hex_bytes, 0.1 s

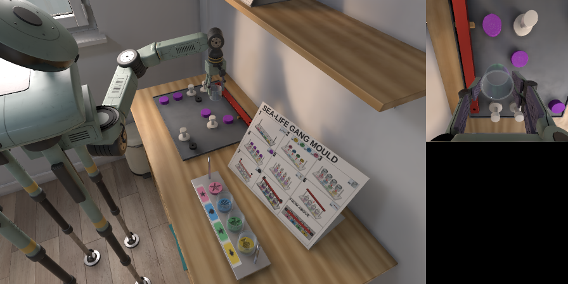R 7 734 1067, 0 100 1, -92 1 -39, 58. Base. Camera 853, -1 72 70, 100 1 0

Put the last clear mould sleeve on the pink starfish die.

91E82B78C800800800910800800800
